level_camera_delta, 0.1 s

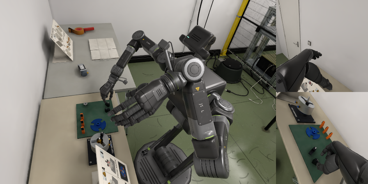R -148 943 931, 0 100 0, -68 0 -73, 15, tips 15 26 124, 15 69 125, 6 43 74, -10 40 66, -21 39 60. L -20 399 379, -76 64 15, 35 20 92, 96, tips 15 12 123, 21 -106 124, 4 -106 125, -13 -107 122, -28 -104 102. Base. Camera 1818, 5 67 74, 100 -7 0

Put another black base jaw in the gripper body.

R500518501500499500499t500500500i500500500m500500500r500500500l501500499 L500500500 B500500500
